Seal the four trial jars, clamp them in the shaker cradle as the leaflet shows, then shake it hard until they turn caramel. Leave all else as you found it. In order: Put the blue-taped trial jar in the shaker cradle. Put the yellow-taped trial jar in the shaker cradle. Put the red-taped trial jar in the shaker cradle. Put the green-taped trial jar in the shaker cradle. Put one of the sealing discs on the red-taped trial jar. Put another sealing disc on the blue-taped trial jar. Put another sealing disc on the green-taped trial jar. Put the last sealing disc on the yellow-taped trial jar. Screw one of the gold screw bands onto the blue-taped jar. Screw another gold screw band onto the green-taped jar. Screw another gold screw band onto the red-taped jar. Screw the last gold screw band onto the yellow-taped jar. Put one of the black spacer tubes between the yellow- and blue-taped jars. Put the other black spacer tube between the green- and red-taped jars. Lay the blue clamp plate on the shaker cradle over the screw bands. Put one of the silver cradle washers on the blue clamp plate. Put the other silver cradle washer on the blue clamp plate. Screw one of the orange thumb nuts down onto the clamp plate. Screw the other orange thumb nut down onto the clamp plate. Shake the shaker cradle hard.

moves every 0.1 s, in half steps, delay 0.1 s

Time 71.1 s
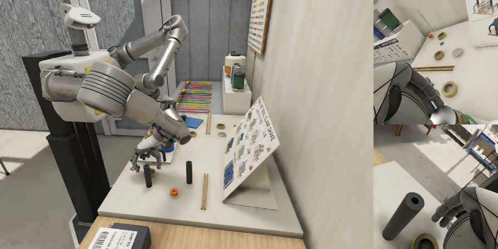C526 R457633416501600501400501495070t512508634i525593635m507594635r489544571e455531362 L476608482501600500420500440024t515469634i525430635m506428635r489453560e486506525

R499498504 L500500504t501486496
Lt501486496
R499498504 L499500504t501486496
Lt501486496
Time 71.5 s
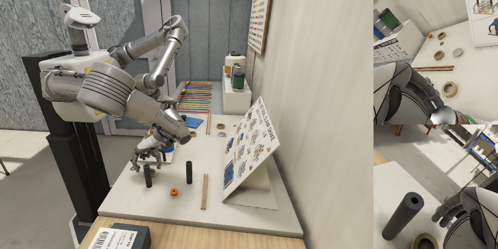C526 R458633416501600501400501495070t512508634i525593635m507594635r489544571e455531362 L476608482501600500420500440024t515469634i525430635m506428635r489453560e486506526

Lt501486496
Lt501486496
L500500504t501486496
L502502504t501486496
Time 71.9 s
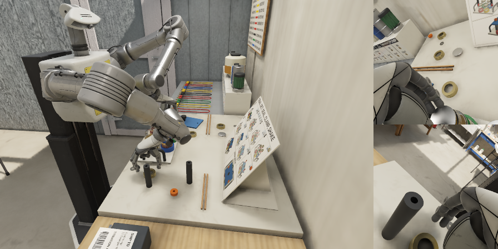C526 R458633417501600501400501495070t512508634i525593635m507594635r489544571e455531362 L476608482501600500420500440024t515469634i525430635m506428635r489453560e486506526

L502502504t501486496
L500506504t501486496
L498520502t501486496
L496526502t501486496
